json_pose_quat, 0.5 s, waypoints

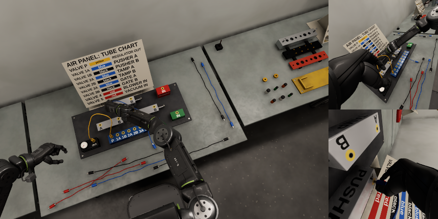R 717 13 85, 73 -12 -68, 17 98 1, 4, tips 15 28 104, 13 51 105, 5 38 55, -9 36 48, -18 34 44. L 432 219 379, -24 -35 -91, -82 57 0, 14, tips 12 -21 105, 13 -58 105, 5 -37 62, -8 -34 55, -18 -33 50. Base. Camera 186 -123 1220, 33 -11 -94, -34 -94 -1
{"right": {"position": [0.717, 0.013, 0.085], "rotation": [0.400, 0.082, 0.912, -0.030], "gripper": 0.004, "thumb": [0.015, 0.028, 0.104], "index": [0.013, 0.051, 0.105], "middle": [0.005, 0.038, 0.055], "ring": [-0.009, 0.036, 0.048], "little": [-0.018, 0.034, 0.044]}, "left": {"position": [0.432, 0.219, 0.379], "rotation": [0.190, 0.452, -0.866, 0.100], "gripper": 0.014, "thumb": [0.012, -0.021, 0.105], "index": [0.013, -0.058, 0.105], "middle": [0.005, -0.037, 0.062], "ring": [-0.008, -0.034, 0.055], "little": [-0.018, -0.033, 0.050]}, "base": [0.000, 0.000, 0.000]}

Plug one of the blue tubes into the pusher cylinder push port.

{"right": {"position": [0.717, 0.013, 0.084], "gripper": 0.006, "thumb": [0.014, 0.026, 0.104], "index": [0.013, 0.053, 0.105], "middle": [0.005, 0.038, 0.054], "little": [-0.018, 0.034, 0.045]}, "left": {"position": [0.433, 0.219, 0.379], "thumb": [0.012, -0.020, 0.105], "index": [0.012, -0.058, 0.105], "ring": [-0.008, -0.034, 0.056]}}
